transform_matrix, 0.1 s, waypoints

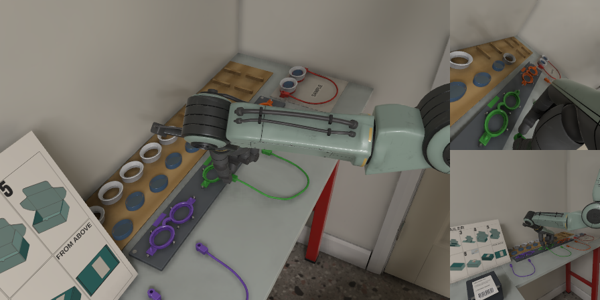R 516 9 797, 0 -3 -100, 7 -100 3, 1, tips 20 42 148, 22 69 149, 8 54 76, -13 52 67. Base. Camera 218 587 1428, 36 -66 -66, -88 -47 0
matrix: 0.998 0.069 0.000 0.516 0.069 -0.997 -0.033 0.009 -0.002 0.033 -0.999 0.797; gripper: 0.001; thumb: 0.020 0.042 0.148; index: 0.022 0.069 0.149; middle: 0.008 0.054 0.076; ring: -0.013 0.052 0.067
base: 0.000 0.000 0.000

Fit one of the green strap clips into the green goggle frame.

matrix: 0.998 0.069 0.000 0.552 0.069 -0.997 -0.021 0.031 -0.001 0.021 -1.000 0.796; thumb: 0.020 0.046 0.146; index: 0.023 0.065 0.148; middle: 0.008 0.053 0.077
